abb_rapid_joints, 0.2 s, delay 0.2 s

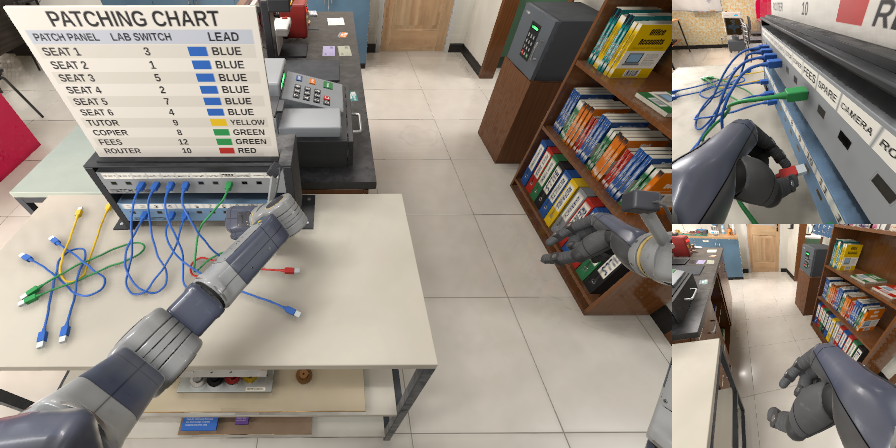R joints 77 35 -40 113 47 -90 32, 458 -372 1058, 28 45 -85, 85 -53 0, 15, tips 15 25 124, 15 68 125, 6 43 74, -10 40 66, -22 39 59. L joints 7 48 -48 52 -19 -82 137, 686 219 896, 61 4 -79, 2 -100 -3, 1, tips 17 -36 124, 16 -59 125, 6 -45 62, -10 -43 56, -22 -42 51. Torso joints 633. Base. Head 0 47. Camera 113 -1 1494, 68 0 -73, 0 -100 0
T_ROB_R: MoveAbsJ [76.5,34.6,-40.2,113.2,46.9,-90.5,32.3], vmax, fine, tool0;
T_ROB_R: g_MoveTo 15.1;
T_ROB_R: Set_thumb [15.4,25.4,124.4];
T_ROB_R: Set_index [15.3,67.9,125.5];
T_ROB_R: Set_middle [6.1,43.0,73.9];
T_ROB_R: Set_ring [-9.8,40.2,65.8];
T_ROB_R: Set_little [-21.5,39.1,59.2];
T_ROB_L: MoveAbsJ [7.2,47.5,-48.1,51.7,-18.9,-82.2,137.0], vmax, fine, tool0;
T_ROB_L: g_MoveTo 1.3;
T_ROB_L: Set_thumb [16.9,-35.9,124.4];
T_ROB_L: Set_index [15.6,-59.4,125.4];
T_ROB_L: Set_middle [6.3,-45.0,62.5];
T_ROB_L: Set_ring [-9.9,-43.1,55.7];
T_ROB_L: Set_little [-21.7,-42.0,51.0];
Set_torso [633.2];
Set_base [0.0,0.0,0.0];
Set_head [0.0,47.0];

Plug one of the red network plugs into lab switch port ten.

T_ROB_R: Set_thumb [15.5,25.3,124.4];
T_ROB_R: Set_index [15.1,67.2,125.1];
T_ROB_R: Set_middle [6.1,43.1,74.0];
T_ROB_R: Set_ring [-9.8,40.1,65.8];
T_ROB_R: Set_little [-21.3,39.2,59.2];
T_ROB_L: MoveAbsJ [6.7,48.1,-47.9,50.7,-18.7,-81.9,137.2], vmax, fine, tool0;
T_ROB_L: g_MoveTo 0.0;
T_ROB_L: Set_thumb [17.2,-49.9,119.4];
T_ROB_L: Set_index [17.7,-45.6,120.4];
T_ROB_L: Set_middle [6.3,-45.1,62.5];
T_ROB_L: Set_ring [-10.1,-43.4,55.5];
T_ROB_L: Set_little [-21.3,-41.8,51.2];
Set_head [-0.2,46.9];
